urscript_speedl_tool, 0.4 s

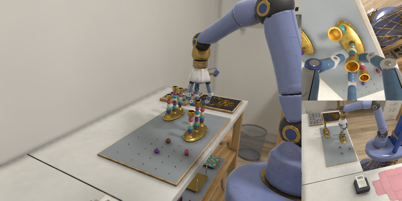R 201 348 981, 0 100 0, -5 0 -100, 33, tips 0 -25 146, 22 12 146, -20 12 146. Base. Camera 1330, 0 33 94, 100 0 0

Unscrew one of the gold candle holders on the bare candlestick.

speedl(in_tool([0.000, -0.001, 0.005, 0.00, 0.00, 0.15]), a=5)
rq_move(192)
set_thumb([0.000, 0.000, 0.000])
set_index([0.000, 0.000, 0.000])
set_middle([0.000, 0.000, 0.000])
set_base([0.000, 0.000, 0.000])
